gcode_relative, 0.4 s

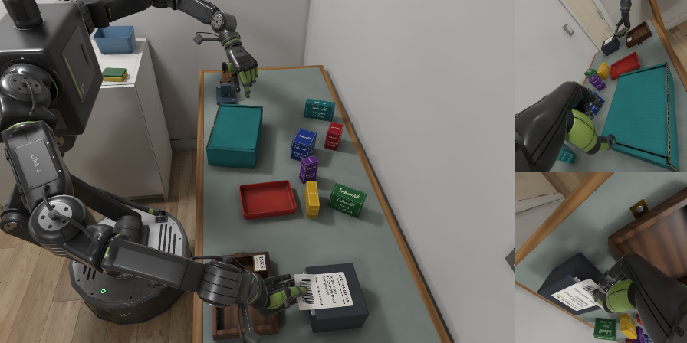R 606 -576 77, 94 26 -24, -24 0 -97, 0, tips 15 40 124, 20 50 125, 4 51 125, -12 47 121, -27 49 110. L 535 86 152, 10 -24 -97, -38 89 -26, 35, tips 15 -13 124, 15 -81 125, 6 -43 74, -10 -41 66, -21 -39 59. Base. Camera 475 -893 789, 8 69 -72, 99 -11 1

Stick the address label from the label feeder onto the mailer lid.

T1 G91 G1 X4.0 Y0.1 Z16.4 A0.0 B3.2 C-0.2 S0.3
T2 G91 G1 X0.0 Y0.0 Z0.0 A0.0 B0.0 C0.0 S35.2
